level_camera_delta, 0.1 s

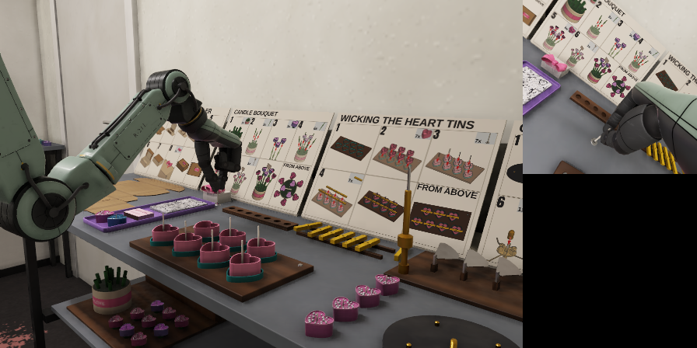R -101 219 1036, 5 100 5, 72 -7 70, 0, tips 20 48 148, 22 65 150, 8 54 79, -13 50 70. Base. Camera 329, 0 19 98, 100 0 0

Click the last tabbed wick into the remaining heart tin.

R492500461499500500500t501506498i501493498m500500500r500500500 B500500500
